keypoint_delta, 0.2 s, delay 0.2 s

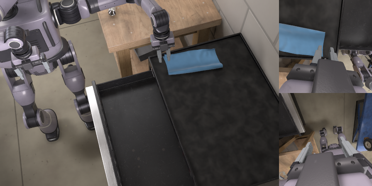R -465 1047 718, 0 100 0, -96 0 -27, 94. L 49 1167 854, 8 98 -20, -99 5 -14, 26. Camera 2187, -4 86 50, 100 5 0

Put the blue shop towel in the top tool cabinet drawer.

R501500500 L518542497
